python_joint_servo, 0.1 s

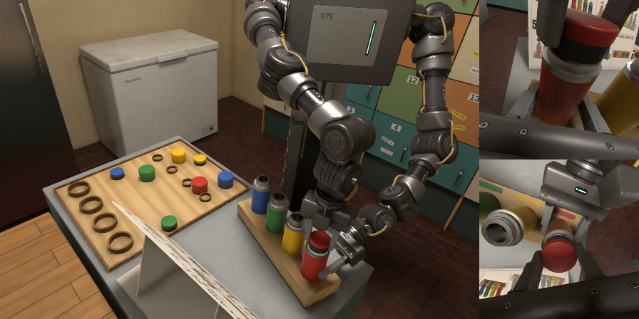R joints 82 -7 -103 37 -77 5 158, 628 -57 947, 0 0 -100, 40 92 0, 50. L joints 35 9 -58 59 -17 1 30, 627 -55 854, 51 -77 -37, -83 -55 0, 60. Torso joints 855. Base. Camera 1185 -211 1550, -82 -7 -57, -11 99 3
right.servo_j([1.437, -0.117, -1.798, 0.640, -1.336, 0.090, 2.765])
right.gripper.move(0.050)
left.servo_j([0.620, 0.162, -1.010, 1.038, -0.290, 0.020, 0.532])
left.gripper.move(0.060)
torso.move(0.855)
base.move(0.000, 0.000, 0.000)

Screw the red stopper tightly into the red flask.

right.servo_j([1.437, -0.118, -1.799, 0.637, -1.336, 0.091, 2.764])
right.gripper.move(0.064)
left.servo_j([0.619, 0.162, -1.010, 1.039, -0.290, 0.018, 0.531])
left.gripper.move(0.050)
